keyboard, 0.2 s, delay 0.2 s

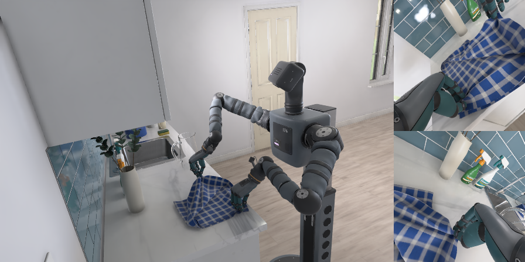R -70 589 1046, -2 100 0, -99 -2 17, 0, tips 13 37 123, 21 47 125, 3 49 126, -13 47 122, -28 49 109. L 102 653 854, -9 100 -2, 98 10 17, 6, tips 15 -32 125, 21 -53 125, 4 -53 126, -13 -47 121, -27 -49 109. Camera 673, -4 32 95, 99 13 0

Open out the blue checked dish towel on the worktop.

R> a8 r29 s8 k2 q3 j4 L> a1 r17 e2 l2 z44 thumb 0 8 -1 index 0 -10 -1 middle 0 -9 -1 ring 0 -8 -1 little 2 -9 -1
